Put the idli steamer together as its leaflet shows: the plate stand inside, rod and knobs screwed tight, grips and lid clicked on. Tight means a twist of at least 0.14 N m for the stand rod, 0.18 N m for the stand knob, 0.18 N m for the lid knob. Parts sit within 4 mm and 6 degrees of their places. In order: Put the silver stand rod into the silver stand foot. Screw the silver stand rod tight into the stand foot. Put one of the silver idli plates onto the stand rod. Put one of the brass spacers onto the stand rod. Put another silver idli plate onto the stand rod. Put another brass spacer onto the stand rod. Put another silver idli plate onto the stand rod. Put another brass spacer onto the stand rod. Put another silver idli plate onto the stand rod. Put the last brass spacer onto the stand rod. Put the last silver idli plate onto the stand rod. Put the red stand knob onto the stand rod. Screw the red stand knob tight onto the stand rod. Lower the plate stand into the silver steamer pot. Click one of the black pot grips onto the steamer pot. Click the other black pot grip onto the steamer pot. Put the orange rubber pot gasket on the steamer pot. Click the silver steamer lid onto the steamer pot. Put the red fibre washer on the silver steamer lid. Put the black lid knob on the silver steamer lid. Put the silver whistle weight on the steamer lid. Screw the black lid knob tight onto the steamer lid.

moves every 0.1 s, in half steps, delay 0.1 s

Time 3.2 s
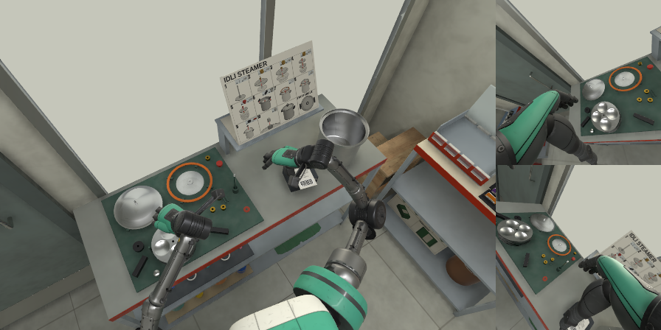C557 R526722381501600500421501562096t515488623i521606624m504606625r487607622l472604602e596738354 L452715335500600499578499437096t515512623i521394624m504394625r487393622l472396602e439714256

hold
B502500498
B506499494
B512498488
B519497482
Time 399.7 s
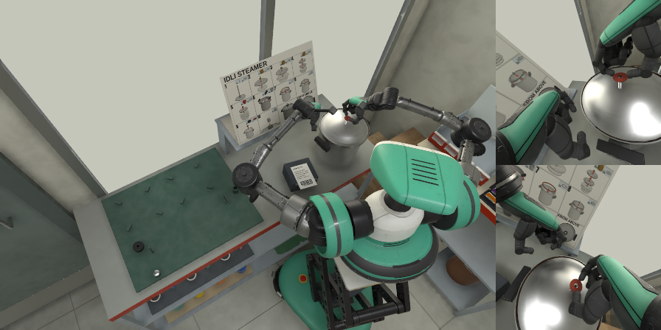C557 R604755467487599492458502591011t517529606i518565607m506544568r490541560l479540555e702728427 L574762468525597493471501404025t516481607i516425607m506457574r490460566l479461560e500738386

hold
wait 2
R500514500
R500530500
R503536499
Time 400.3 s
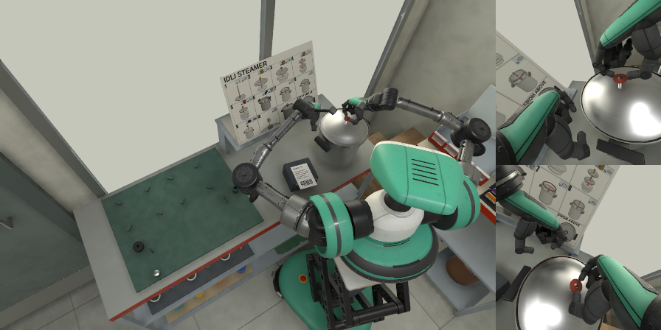C557 R604756467487599492458502591011t517529606i518565607m506544568r490541560l479540555e702729426 L574762468525597493471501404025t516481607i516425607m506457574r490460566l479461560e500738386

R501532498
R500520500
hold
hold
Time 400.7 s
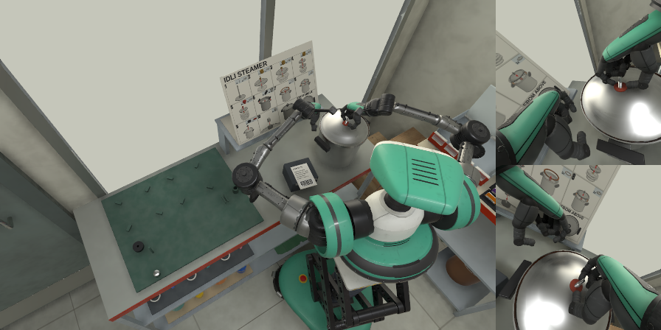C557 R604762467487599492458502591011t517529606i518565607m506544568r490541560l479540555e703732426 L574762468525597493471501404025t516481607i516425607m506457574r490460566l479461560e500738386

hold
Ri500499500 L479496484500490504500
Rt499500500i500499500 L454490466499478511500
Rt500499500i500501500 L428482450501466518500
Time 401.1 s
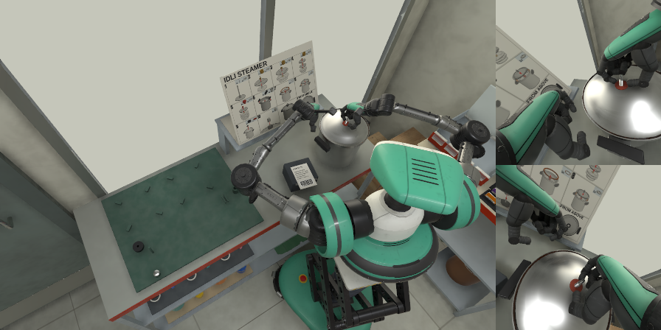C557 R604763467487599492458502591011t517529606i518565607m506544568r490541560l479540555e703732426 L571762466523597494476500403025t516481607i516425607m506457574r490460566l479461560e498738385

R499494497t500498500i500502500 L414478439501458522500
R501478498t500497500i500503500 L409476434500454524500
R500458500t500492501i499508500m500499503r500500502l500500502 L414478439498456523500e472472445
R500442500t500491501i499508500m500499505r500498503l500500503 L433482454499466517500
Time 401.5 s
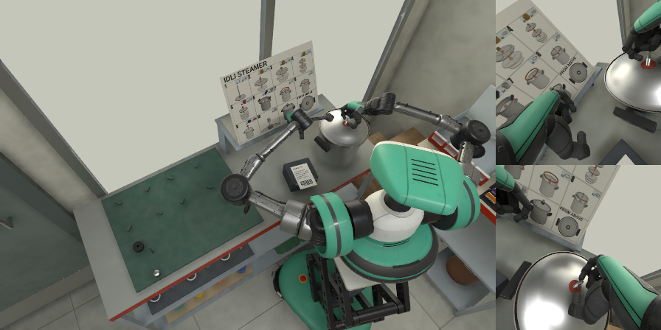C557 R604758467487599492458502591017t517524607i517569607m506544569r490541561l479540555e702730426 L550757452507600500510499400025t516481607i516425607m506457574r490460566l479461560e489732370

R500438500t500494500r500498503 L455488468499478513500
R500452500m500500503r500499503l500500502 L479496484497488507500
R500468500i500501500 L493498497
R500484500m500500501l500500501
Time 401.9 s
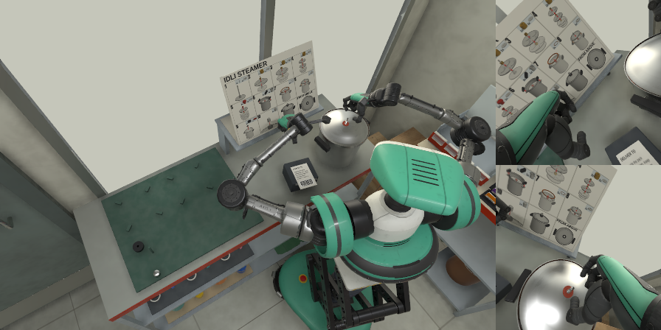C557 R604748467487599492458502591026t517519607i517575608m506543573r490540565l478540558e700726427 L544756448501600500521499402025t516481607i516425607m506457574r490460566l479461560e488730367

Rm500500501r500500501
hold
Rl501499501
hold
B499503501
B498509504
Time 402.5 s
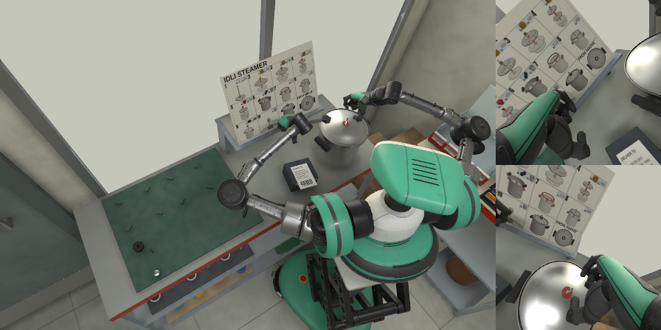C557 R604747467487599492458502591026t517519607i517575608m506543574r490540566l479539559e700726427 L544756448501600499520499402025t516481607i516425607m506457574r490460566l479461560e488730367

B497516507
B496523510
B495529513
B494534515
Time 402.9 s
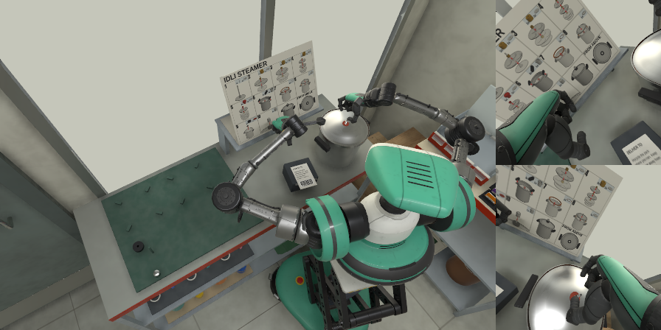C557 R594747463487599491456502590026t517519607i517575608m506543574r490540566l479539560e689726426 L534756443501600499523499403025t516481607i516425607m506457574r490460566l479461560e478730360

B493539517
B492544520
B491548522
B490552523
